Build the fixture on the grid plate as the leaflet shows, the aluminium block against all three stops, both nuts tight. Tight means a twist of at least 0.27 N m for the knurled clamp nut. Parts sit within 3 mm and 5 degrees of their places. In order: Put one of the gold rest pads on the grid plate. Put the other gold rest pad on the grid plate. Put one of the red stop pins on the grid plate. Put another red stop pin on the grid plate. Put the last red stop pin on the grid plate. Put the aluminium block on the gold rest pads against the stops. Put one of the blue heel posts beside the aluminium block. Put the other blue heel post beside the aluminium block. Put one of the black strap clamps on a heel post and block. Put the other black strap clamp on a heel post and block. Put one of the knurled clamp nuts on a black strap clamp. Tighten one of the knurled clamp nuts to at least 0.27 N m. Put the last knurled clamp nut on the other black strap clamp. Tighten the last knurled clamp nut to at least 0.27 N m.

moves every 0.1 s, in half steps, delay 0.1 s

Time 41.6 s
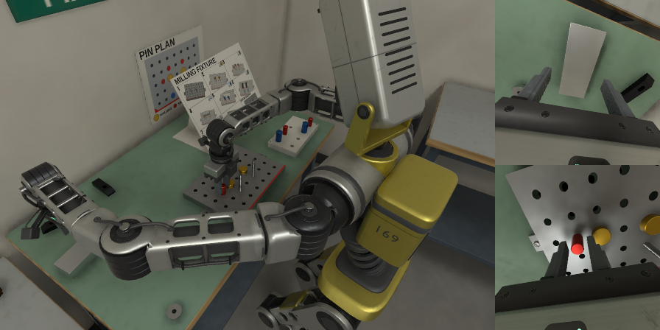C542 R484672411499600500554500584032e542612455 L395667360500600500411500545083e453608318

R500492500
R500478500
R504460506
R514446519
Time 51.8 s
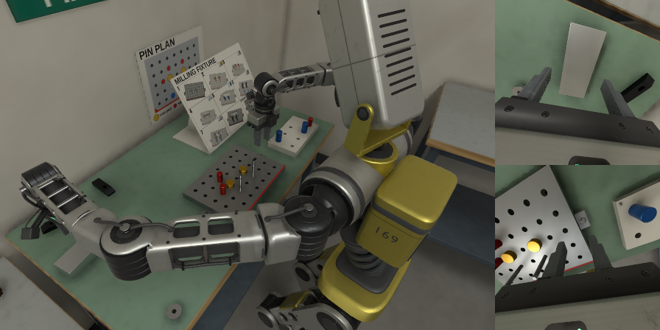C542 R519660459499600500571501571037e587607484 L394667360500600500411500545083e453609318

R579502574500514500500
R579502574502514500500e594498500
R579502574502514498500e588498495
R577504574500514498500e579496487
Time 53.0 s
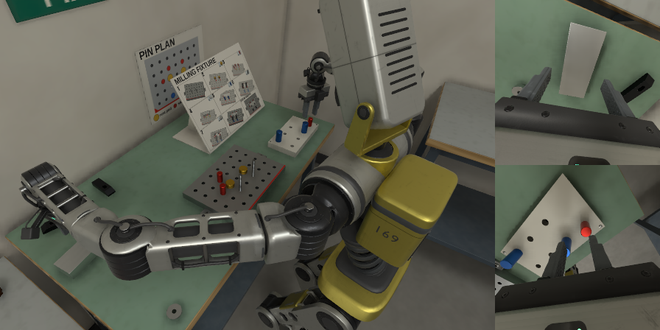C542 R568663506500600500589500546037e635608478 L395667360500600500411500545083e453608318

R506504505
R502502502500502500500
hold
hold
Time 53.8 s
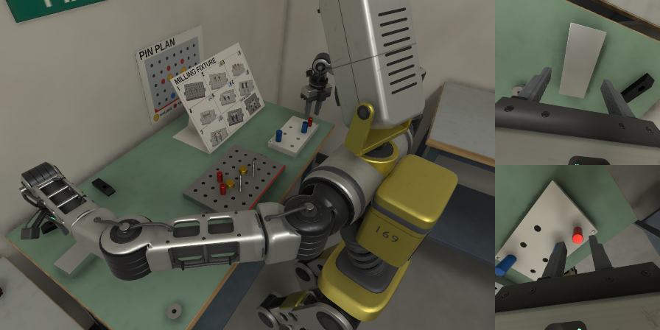C542 R569666507500600500589500546037e635609478 L394667360500600500411500545083e453608318

R500534502
R500526502
R500514502
hold
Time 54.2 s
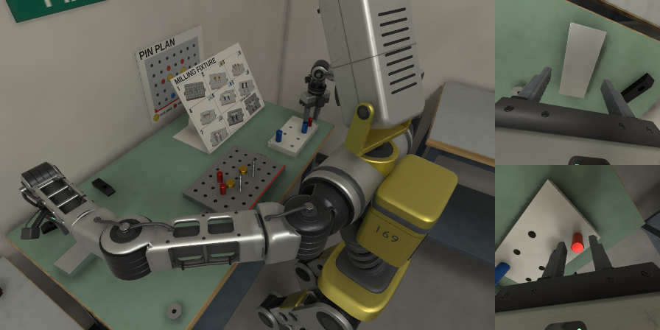C542 R569671507500600500589500546037e635610478 L395667360500600500411500545083e453608318

hold
R500500500500500500462
hold
hold
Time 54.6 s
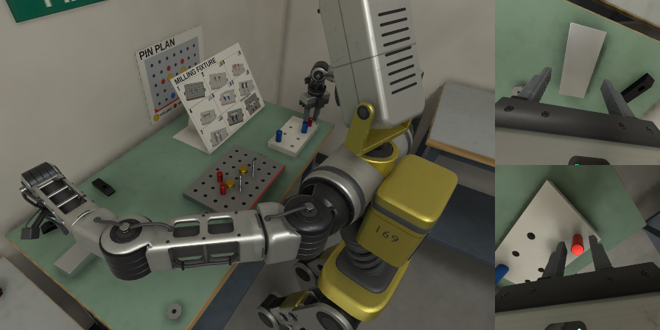C542 R569672508500600500589500546026e635610478 L395667360500600500411500545083e453608318

hold
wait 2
R498482500 L500516498
R498462498 L500532496
R491436493 L497546494
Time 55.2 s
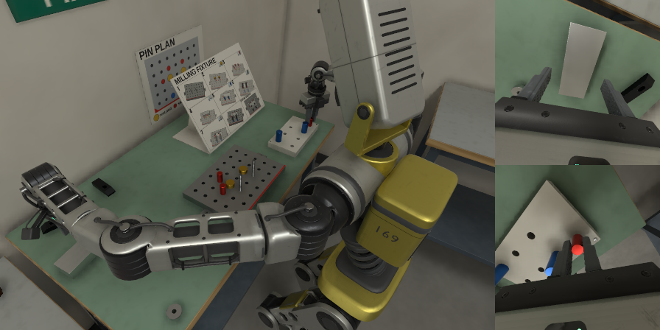C542 R569671508500600500589500546018e635610478 L395668360500600500411500545083e453609318

R483422485500498500500 L497550494
R463430469500494500500 L500546498
R444450453500492498500e461482515 L500536500500500500460
R429472440500488498500e446484521 L500520500500500500460
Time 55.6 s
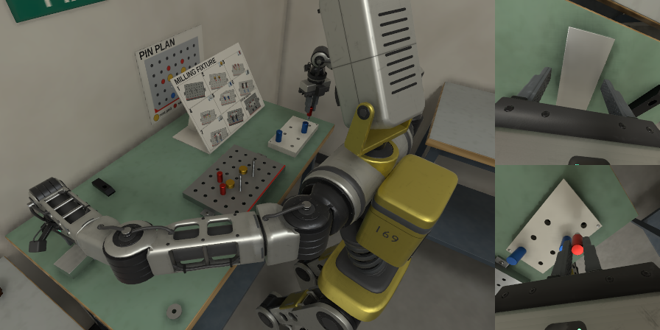C542 R563655502500600500588500548018e630606480 L394679359500600500411500545083e454614319

R420490431500482500500e438492521 L500506500500500500460
R415498427500482502500e431492518 L502500500500500500460
R415500427498482502500 L500500500500500500490e500502500
R417498427498482500500e419496513 L500500500500500500490e498498502
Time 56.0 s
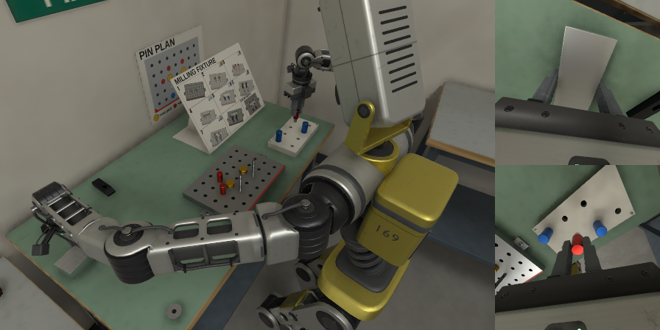C542 R548653489500600501582500557018e619605484 L394680359500600500411500545058e454614319

R417498427500482500500e410498510 L500500500500500500490e500494500
R420500429500482500500
R418498429500482502500
R417500427500482502500
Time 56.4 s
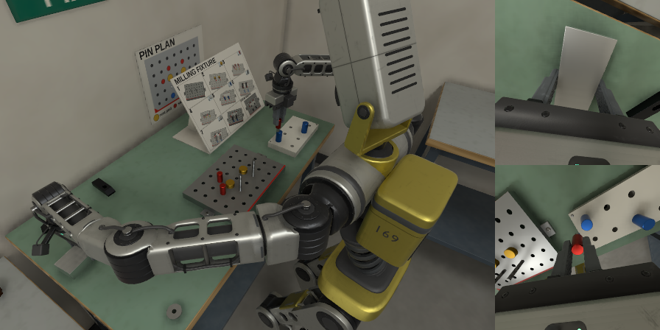C542 R530652473501600500573499568018e600603486 L394680359500600500411500545058e453614319

R415500425500482500500
R415500427500482500500
R415502427498482502500
R418504431498482502500
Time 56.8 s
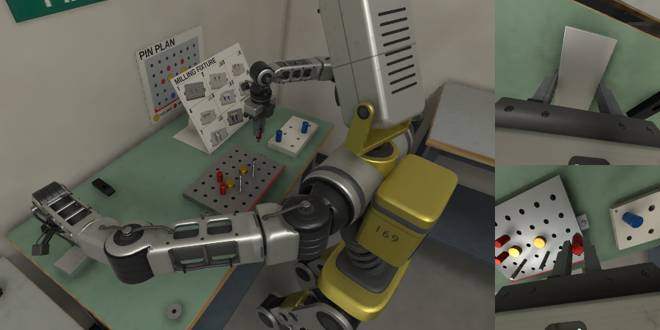C542 R509653455501600500562499578018e573603480 L394680359500600500411500545058e453613319

R424508434500484500500
R443518449500490500500
R463530467500496502500
R479538486
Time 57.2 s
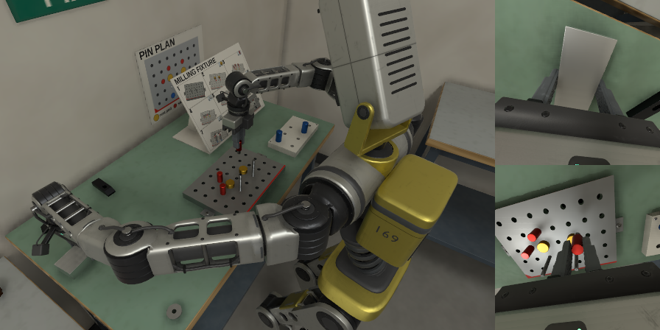C542 R495655443501600500554500584018e560604473 L394680359500600500411500545058e453613319

R489542493
R496540496
R498532500
R500518502
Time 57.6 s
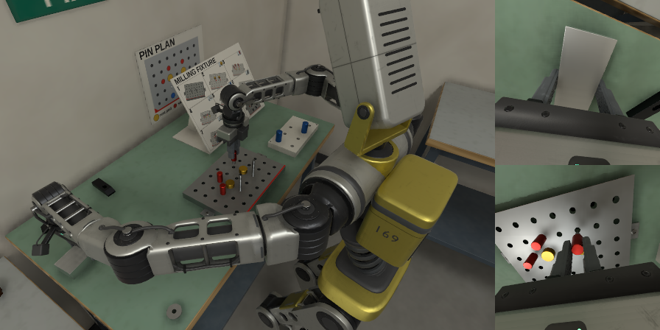C542 R492664441500600500554500584018e558608471 L394680359500600500411500545058e453614319

hold
R500500500
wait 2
R500502500
R498506502
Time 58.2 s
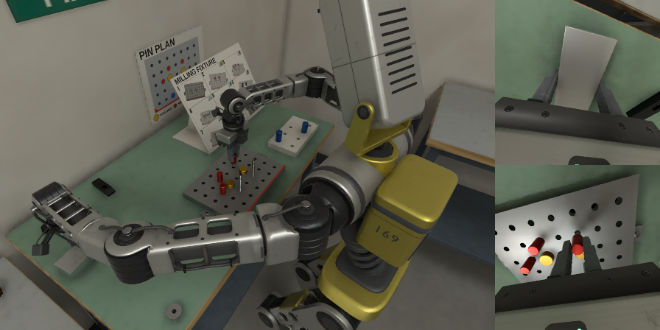C542 R492666441500600500554500584018e558610471 L394680359500600500411500545058e453614319

R498508502
R500510500
R500510498
R500510500
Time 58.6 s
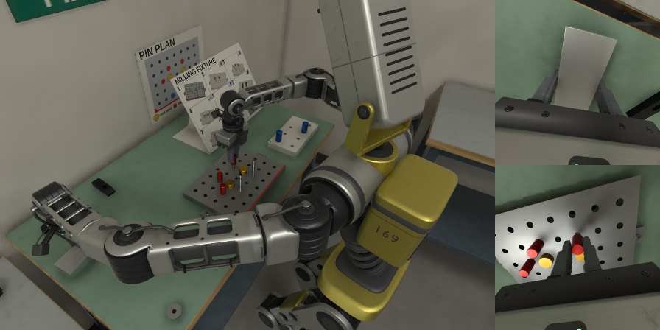C542 R492668441500600500554500584018e558610471 L394680359500600500411500545058e453614319

R500510500
R500510500
R500510500
R500512500
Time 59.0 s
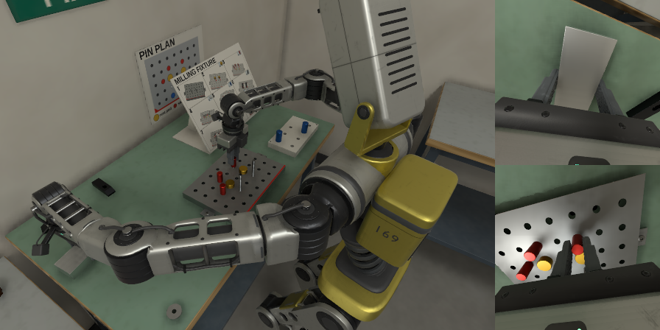C542 R492670441500600500554500584018e557612471 L394680359500600500411500545058e453614319

R500510500
hold
R502502500
hold
